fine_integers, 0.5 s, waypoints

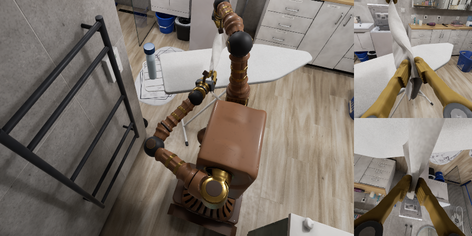R 232 -618 1258, 0 -52 -85, 100 1 -1, 5. L 194 -352 1153, -18 -98 -13, -94 13 30, 5. Camera 103 487 2017, 18 -50 -85, -94 -33 0
23228,-61756,125837,19029,19263,-5424,511,19424,-35161,115284,13252,-11655,8024,484

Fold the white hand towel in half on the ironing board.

20669,-62355,125029,19004,19131,-5422,657,16915,-35850,113819,13156,-11575,7910,621
